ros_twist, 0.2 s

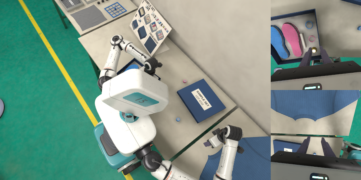R 420 -328 189, 1 0 -100, -100 3 -1, 50. L 291 182 153, -12 -3 -99, 26 -97 0, 36. Base. Camera -50 -234 1214, 23 37 -90, 86 -51 1

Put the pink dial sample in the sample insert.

right_twist: {linear: {x: 0.000, y: 0.000, z: 0.000}, angular: {x: 0.00, y: 0.00, z: 0.00}}
right_gripper: {position: 0.050}
left_twist: {linear: {x: 0.169, y: -0.027, z: 0.002}, angular: {x: 0.03, y: -0.14, z: -0.07}}
left_gripper: {position: 0.041}
cmd_vel: {linear: {x: 0.000, y: 0.000}, angular: {z: 0.00}}
